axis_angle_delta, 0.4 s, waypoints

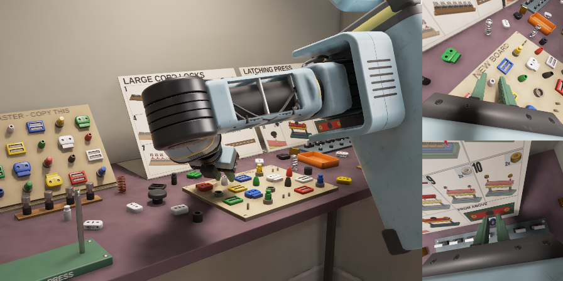R 556 -397 115, 49 0 -87, 0 -100 0, 15. L 390 263 34, 34 -64 -68, -87 -49 3, 26. Base. Camera -457 944 397, 77 -58 -24, -60 -80 0

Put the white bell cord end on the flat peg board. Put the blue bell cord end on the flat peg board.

right position: 0.0 0.0 0.0; rotation: 0.46 0.88 -0.10 0.1; gripper: 0.9
left position: 0.1 -0.2 7.7; rotation: 0.90 0.44 0.00 22.6
base: 0.0 0.0 0.0
